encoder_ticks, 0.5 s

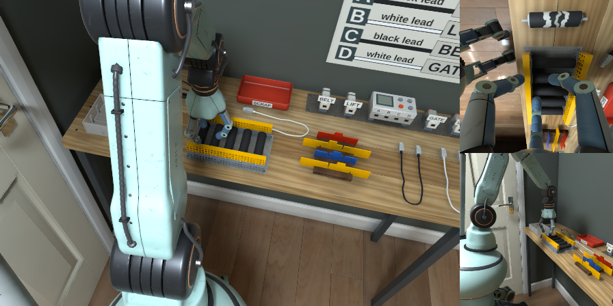R joints 16 8 123 3 40 31, 340 -106 888, -2 -1 -100, 65 -76 0, 46, tips 0 -31 146, 27 16 147, -26 16 146. Torso joints 195. Base. Camera -276 -68 1612, 60 -10 -80, -12 -99 3
2232,2134,3452,2086,2501,2400,46,0,-31,146,27,16,147,-26,16,146,195,0,0,2048

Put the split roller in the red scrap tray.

2166,2153,3416,2072,2514,2719,46,0,-31,146,27,16,147,-26,16,146,195,0,0,2048
